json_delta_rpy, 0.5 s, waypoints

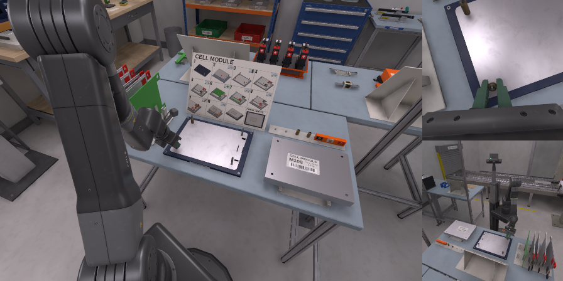R 354 -386 39, 3 -42 -91, -100 -9 0, 14. Base. Head -50 48. Camera -118 -62 667, 43 -51 -74, -77 -64 0

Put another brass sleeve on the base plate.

{"arm": {"position": {"x": 0.0, "y": -0.4, "z": -11.5}, "rotation": {"roll": 0.0, "pitch": -0.2, "yaw": 0.1}, "grip": 0.00}, "head": {"pan": 0.1, "tilt": 0.0}}
